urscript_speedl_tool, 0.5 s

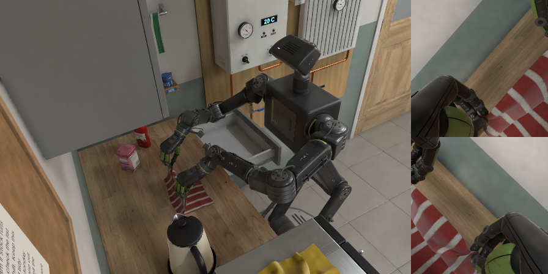R -249 985 1052, -19 97 -18, -71 -26 -65, 0, tips 17 44 122, 22 58 125, 4 54 124, -13 52 122, -27 54 110. L -178 986 880, -23 96 -14, 95 25 19, 0, tips 16 -44 122, 21 -58 125, 4 -54 124, -13 -51 122, -28 -53 109. Base. Camera 2002, -6 62 78, 100 9 0

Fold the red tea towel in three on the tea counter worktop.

speedl(in_tool([0.015, -0.069, 0.042, -0.05, -0.01, 0.00]), a=5) # right
rq_move(254) # right
set_thumb([0.000, 0.000, 0.000]) # right
set_index([0.000, 0.000, 0.000]) # right
set_middle([0.000, 0.000, 0.000]) # right
set_ring([0.000, 0.000, 0.000]) # right
set_little([0.000, 0.000, 0.000]) # right
speedl(in_tool([0.018, 0.067, 0.038, 0.05, -0.01, 0.00]), a=5) # left
rq_move(255) # left
set_thumb([0.000, 0.000, 0.000]) # left
set_index([0.000, 0.000, 0.000]) # left
set_middle([0.000, 0.000, 0.000]) # left
set_ring([0.000, 0.000, 0.000]) # left
set_little([0.000, 0.000, 0.000]) # left
set_base([0.000, 0.000, 0.000])
